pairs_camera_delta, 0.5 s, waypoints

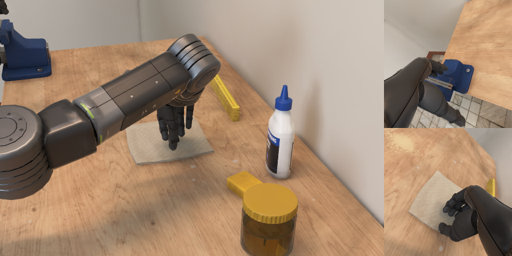R -42 20 942, 1 87 49, -28 -47 84, 22, tips 15 28 124, 21 65 126, 4 65 125, -12 66 122, -28 68 109. L -497 -269 1152, 1 87 49, -49 43 -76, 96, tips 15 12 123, 21 -106 124, 4 -106 125, -13 -107 122, -28 -104 102. Camera 1397, -1 -87 -49

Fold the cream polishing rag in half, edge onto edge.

R: position x=-1 y=+19 z=+10 rotation rx=+0.1 ry=+1.1 rz=+0.1 grip=+1 thumb thumb_x=+0 thumb_y=+0 thumb_z=+0 index index_x=+0 index_y=+0 index_z=-1 middle middle_x=+0 middle_y=+0 middle_z=+0 ring ring_x=+0 ring_y=+0 ring_z=+0 little little_x=+0 little_y=-1 little_z=+0 | L: position x=+0 y=+0 z=+0 rotation rx=+0.0 ry=+0.0 rz=-0.1
